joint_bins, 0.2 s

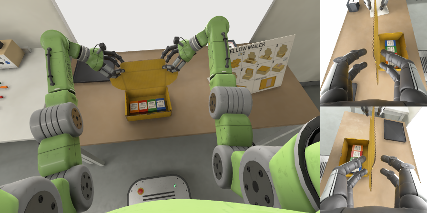R joints 10 18 66 17 88 -121 35, 635 -110 996, 12 70 -70, 99 1 17, 33, tips 18 -25 147, 18 25 147, -18 24 147, -18 -24 147. L joints 10 18 67 15 87 -119 35, 636 109 996, 13 -71 -69, -99 -2 -16, 31, tips 18 23 146, 18 -24 147, -18 -24 146, -18 24 146. Torso joints 706. Base. Camera 101 -9 1536, 49 -7 -87, -13 -99 0

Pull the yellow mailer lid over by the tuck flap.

128 127 129 128 129 127 129 67 128 128 128 128 128 128 128 128 128 128 128 128 128 129 128 128 128 128 128 63 128 128 128 128 128 128 128 128 128 128 128 128 128 128 128 128
